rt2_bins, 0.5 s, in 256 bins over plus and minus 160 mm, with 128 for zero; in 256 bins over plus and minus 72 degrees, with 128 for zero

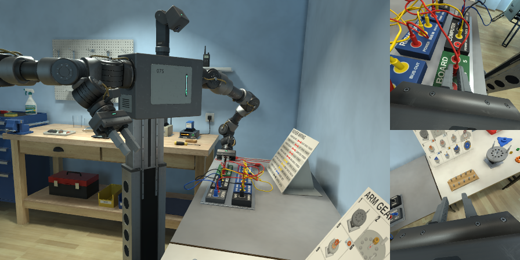R 467 -361 331, 65 30 -70, 42 -91 0, 32. L 89 399 50, 53 -65 -55, -78 -63 0, 11. Base. Camera 1151 -691 513, -76 62 -16, 63 78 3

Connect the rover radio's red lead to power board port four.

0 128 128 128 128 128 128 180 128 128 127 128 128 128 187 128 128 128
